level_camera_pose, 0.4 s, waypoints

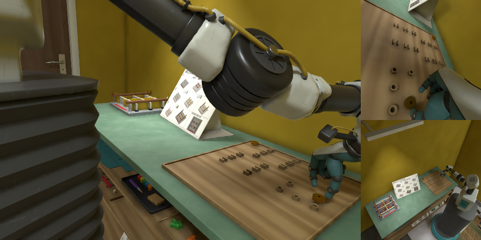R 364 302 519, 0 100 0, -9 0 100, 22, tips 15 21 124, 15 72 125, 7 43 74, -10 40 66, -22 40 59. Base. Camera 1126, 1 27 96, 100 -5 0
R591575380500600500491500600022t500500500i500500500m500500500r500500500l500500500 B500500500

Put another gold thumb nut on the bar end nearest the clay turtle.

R590580378500600500492500600022t500499500m499501499l500500499
